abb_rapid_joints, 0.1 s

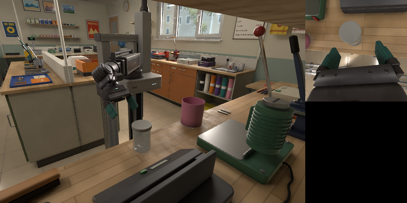R joints 46 20 20 41 -68 113, 484 -290 150, 70 15 -69, 21 -98 0, 94. Torso joints 657. Camera 1009 -558 414, -74 57 -36, 61 79 2
MoveAbsJ [46.2,20.2,20.2,41.4,-67.7,113.4], vmax, fine, tool0;
g_MoveTo 94.0;
Set_torso [657.5];

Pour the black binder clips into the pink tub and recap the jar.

MoveAbsJ [51.4,16.4,16.4,43.9,-70.9,108.8], vmax, fine, tool0;
